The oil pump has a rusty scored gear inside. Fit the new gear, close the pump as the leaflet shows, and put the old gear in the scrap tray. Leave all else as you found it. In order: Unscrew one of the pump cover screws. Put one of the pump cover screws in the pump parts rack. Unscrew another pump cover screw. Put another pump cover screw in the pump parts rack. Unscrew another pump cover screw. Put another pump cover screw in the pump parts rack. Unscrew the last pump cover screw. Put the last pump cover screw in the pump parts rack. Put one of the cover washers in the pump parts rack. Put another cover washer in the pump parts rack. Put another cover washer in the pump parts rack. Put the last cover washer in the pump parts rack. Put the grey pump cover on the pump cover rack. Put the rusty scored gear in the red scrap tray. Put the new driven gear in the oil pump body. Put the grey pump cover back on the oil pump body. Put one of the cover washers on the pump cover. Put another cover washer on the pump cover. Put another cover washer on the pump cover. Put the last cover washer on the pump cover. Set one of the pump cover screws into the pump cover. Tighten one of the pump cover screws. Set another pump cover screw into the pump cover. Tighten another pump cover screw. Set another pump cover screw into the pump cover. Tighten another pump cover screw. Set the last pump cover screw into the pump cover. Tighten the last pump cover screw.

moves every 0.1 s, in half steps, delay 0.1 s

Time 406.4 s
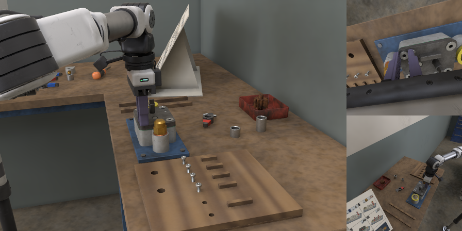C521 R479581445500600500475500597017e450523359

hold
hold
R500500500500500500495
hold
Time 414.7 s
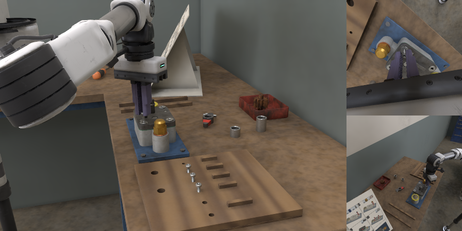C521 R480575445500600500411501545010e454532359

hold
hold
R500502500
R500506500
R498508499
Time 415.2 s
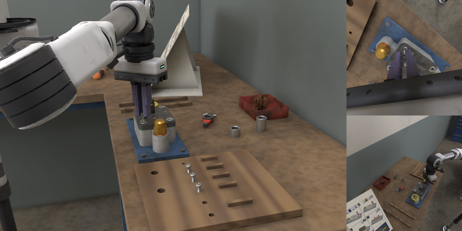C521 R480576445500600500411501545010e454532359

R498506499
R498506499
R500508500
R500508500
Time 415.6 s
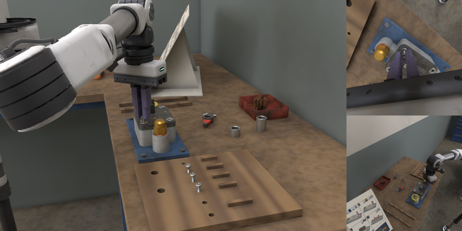C521 R479578445500600500411501545010e454533359

R500506500
R500506500
R500506500
R499504502
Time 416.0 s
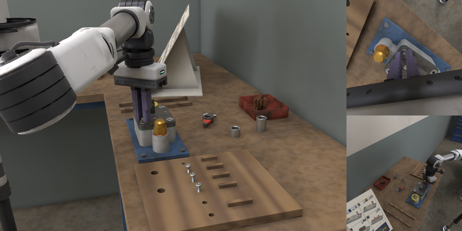C521 R480579445501600500411501545010e454534359

hold
hold
R498502501502512501500
R498502501502526501500
R498502499500546500500
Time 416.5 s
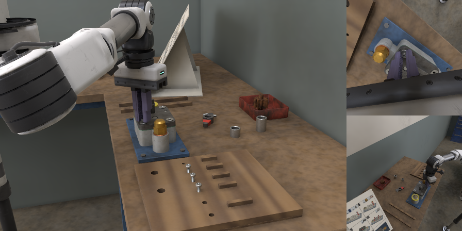C521 R480579445501600500412501548010e454534359

R500502500499566502500e487464501
R500502500499588502500e483454501
R500502500500602500500e481452503
R499502502500608500500e481450503
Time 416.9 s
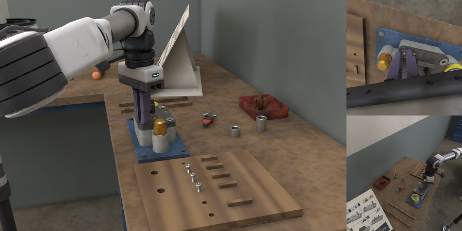C521 R480579445500600499442500582010e452527359

R499502502500608500500e480448505
R500502500500608500500e482456505
R500502500500608500500e493484502
R500502500500608500500e496492501
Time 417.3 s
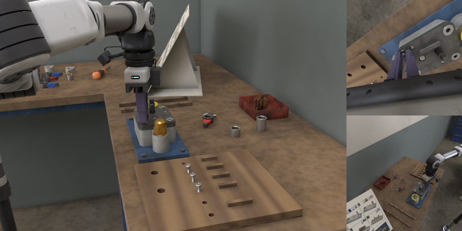C521 R479579445500600499527501596010e448517360

R500502500500608500500e501500498
R500502500500608500500e498496499
R500502500500608500500e499502498
R500502500500608500500e501508496
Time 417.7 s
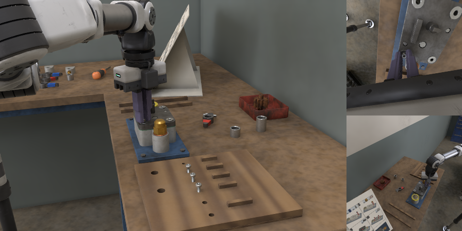C521 R479579445500600500587500549010e447516361

R498504499500608500500e501504498
R498504499500608500500e501502498
R500502500500608500500e498496501
R500504500500608500500e500500500
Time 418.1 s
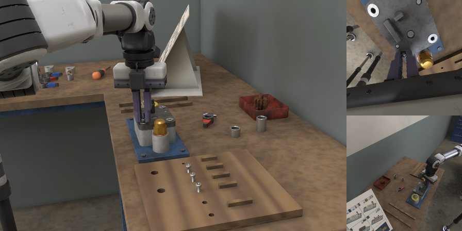C521 R479579445500600500598500482010e447516360

R500504500500610500500e499498502
R500504500500610500500e504508499
R500504500500608500500e500498500
R498502499500608500500e502504499
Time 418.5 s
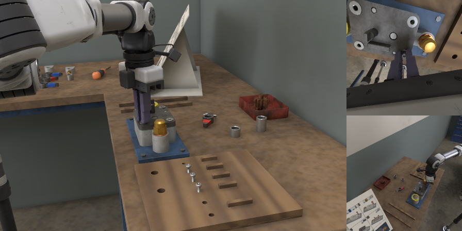C521 R479579445500600500547500412010e447516360

R498502499500608500500e498494501
R498502499500608500500e500502500
R498502499499608502500e500502500
R500502500499608502500e502508499
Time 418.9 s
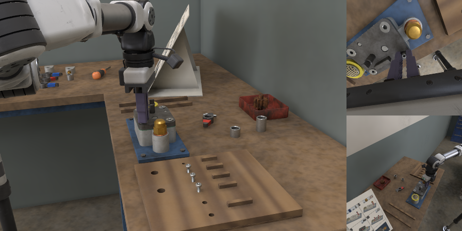C521 R479579445501600500470500405010e447516360

R500502500500606500500e499496502
R500504500500598500500e502504499
R500504500500584500500e500496500
R500504500500562500500e495488503
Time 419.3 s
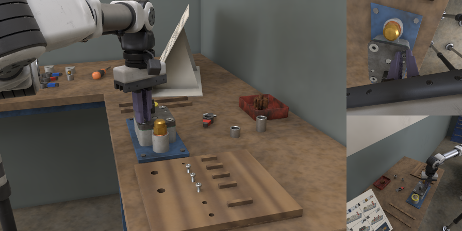C521 R480579445500600500414500449010e447516361

R498504499500542500500e493484504
R498504499500522500500
hold
hold
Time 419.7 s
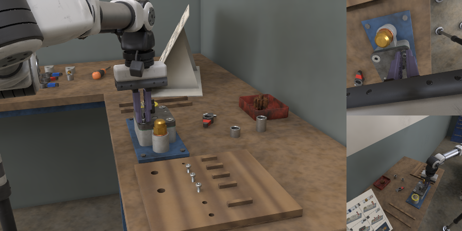C521 R480579445501600500403501474010e446513361

R500504500499498502515
R500504500499498502508
hold
R500504500500500500500
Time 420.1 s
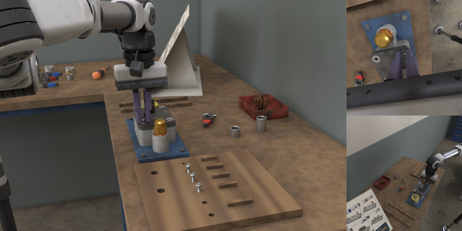C521 R480579445500600500403500474010e446513361

R500500500500498500500
R498498499500488500500
R500498500500474500500
R500500500500454500500
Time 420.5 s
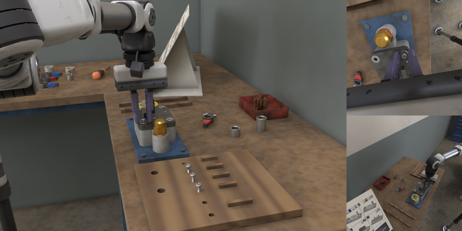C521 R479580445500600500404500471018e447514361

R500500500500434500500
R500500500500414500500
R499500502500400500500e521554491
R500500500500392500500
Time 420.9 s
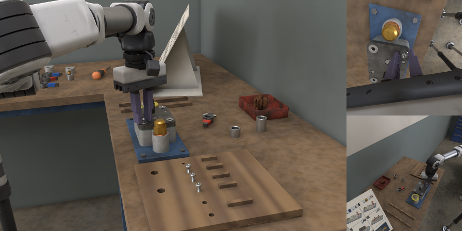C521 R479580445500600500427500431018e449520360

R500502500500392500500
R500500500500392500500
R499500502500392500500
R500500500500392500500e510526501
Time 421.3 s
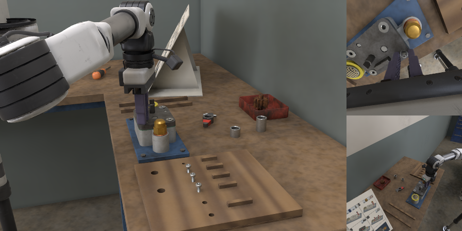C521 R479580445500600500507500400018e454533359

R500500500500392500500e504510501
R500500500500392500500e499494502
R499500502500392500500e500498500
R500500500500392500500e502506501
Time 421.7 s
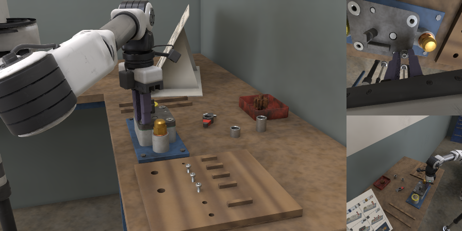C521 R479580445500600500569500428018e454534359

R500502500500390500500e500500500
R500500500500390500500e504508501
R500500500500392500500e500498500
R500502500500392500500e501502502
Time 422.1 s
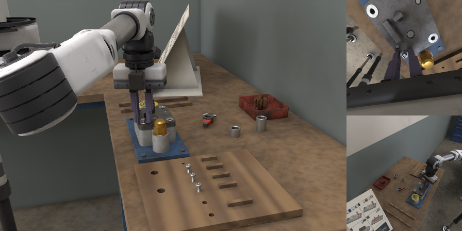C521 R479580445500600500600500509018e455535359

R500500500500392500500e496488501
R500500500500392500500e501502502
R500498500500392500500e500500500
R500500500500392500500e500502500
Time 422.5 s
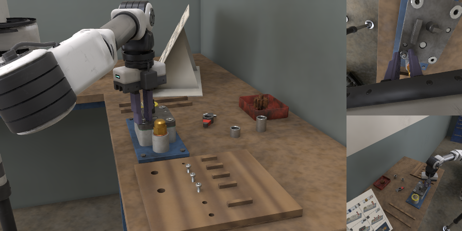C521 R479580445500600500571500570018e455535359

R500502500500392500500e503506503
R500500500500392500500e500500500
R500500500500392500500e500498500
R501500498500392500500e498492501
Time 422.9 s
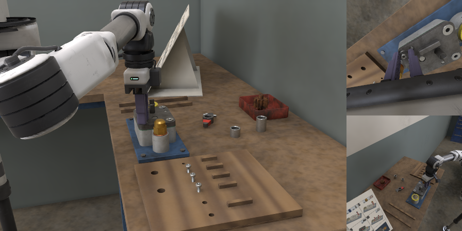C521 R479580445500600500500500600018e455535359

R501500498500392500500e503508503
R501500498500402500500e509524505
R500500500500416500500
R500500500500438500500
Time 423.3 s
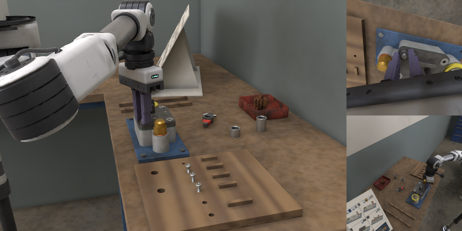C521 R480580445500600500431500572018e455537359

R500500500498458499500
R500500500498480499500
R500500500500494500500
hold
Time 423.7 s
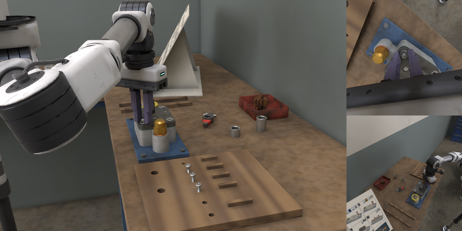C521 R480580445500600500411500545018e457541360

hold
R500500500500500500482
hold
hold
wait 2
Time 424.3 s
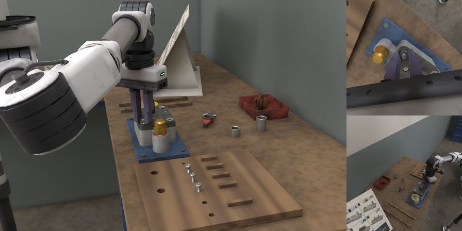C521 R480580445500600500411500545010e457541359

hold
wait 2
R499500502500502500500
R499498502500512500500
R499498502500524500500
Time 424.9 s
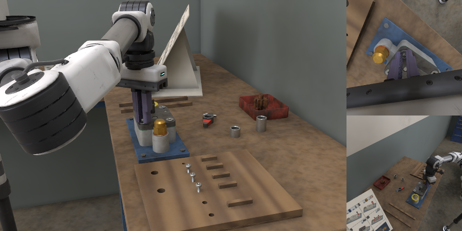C521 R480580445500600500411500545010e457541360

R499500502500546500500
R499500502500568500500
R499500502500588500500
R500500500500602500500e480456497
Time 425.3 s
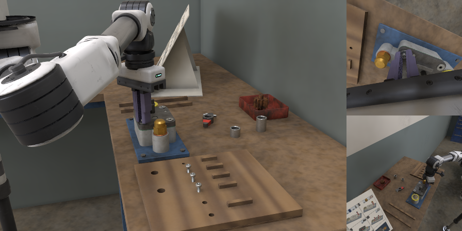C521 R480580445500600499429501571010e456537359

R500500500502608499500e476450497
R500500500501608498500e477450500
R500500500500608500500e481448503
R500500500500608500500e480450505
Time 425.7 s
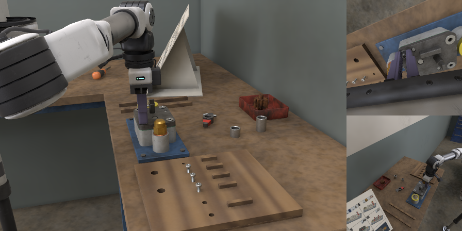C521 R479580445500600500498500600010e452527359

R500500500500608500500e479446507
R500500500500608500500
R500500500500608500500e491478504
R500500500500608500500e498496499
